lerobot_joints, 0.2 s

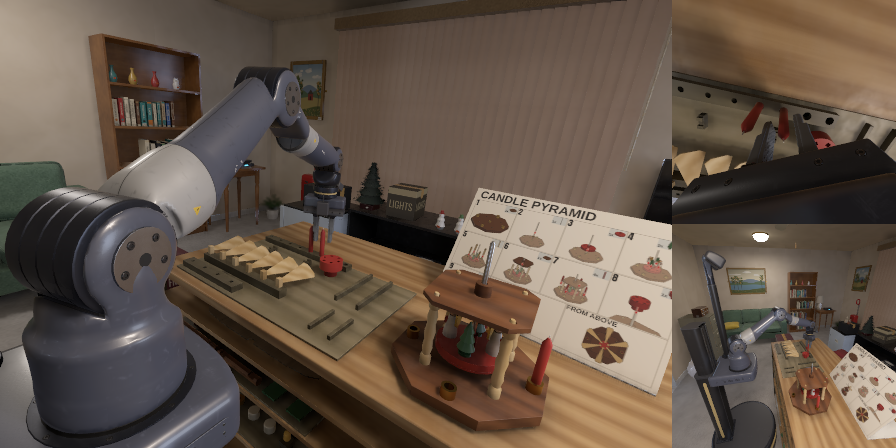R joints -18 67 41 0 72 -12, 665 193 959, 0 0 -100, 50 -87 0, 29. Torso joints 589. Base. Camera -52 -377 1287, 77 57 -30, 61 -79 7
{"j1.pos": -17.7, "j2.pos": 66.9, "j3.pos": 40.8, "j4.pos": 0.0, "j5.pos": 72.2, "j6.pos": -12.2, "grip.pos": 26, "t1.pos": 589.2, "forward.pos": 0.0, "left.pos": 0.0, "turn_left.pos": 0.0}

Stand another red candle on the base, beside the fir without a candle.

{"j1.pos": -17.7, "j2.pos": 67.0, "j3.pos": 40.6, "j4.pos": -0.1, "j5.pos": 72.4, "j6.pos": -12.2, "grip.pos": 8, "t1.pos": 589.2, "forward.pos": 0.1, "left.pos": 0.2, "turn_left.pos": 0.0}
